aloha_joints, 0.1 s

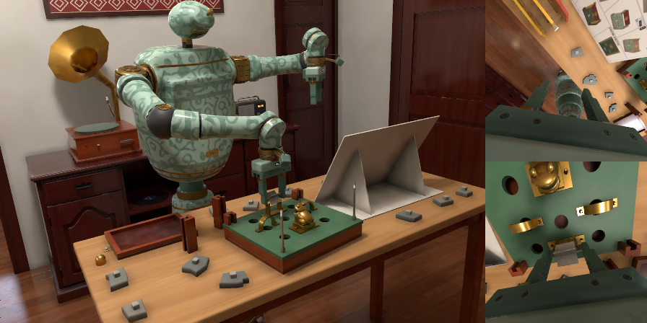R joints 81 20 -88 77 106 -99 96, 535 -96 105, 0 1 -100, -15 -99 -1, 57. L joints 94 69 -68 120 151 -137 -54, 390 322 323, 0 0 -100, 37 -93 0, 62. Torso joints 339. Base. Camera 1296 -931 555, -70 66 -29, 70 71 -6
[1.642, 1.199, -1.189, 2.100, 2.631, -2.385, -0.936, 0.56, 1.406, 0.352, -1.531, 1.336, 1.859, -1.731, 1.671, 0.52, 0.339, 0.000, 0.000, 0.000]

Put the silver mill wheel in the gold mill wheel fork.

[1.642, 1.199, -1.189, 2.100, 2.632, -2.385, -0.936, 0.56, 1.397, 0.348, -1.532, 1.328, 1.847, -1.721, 1.664, 0.49, 0.339, 0.000, 0.000, 0.000]
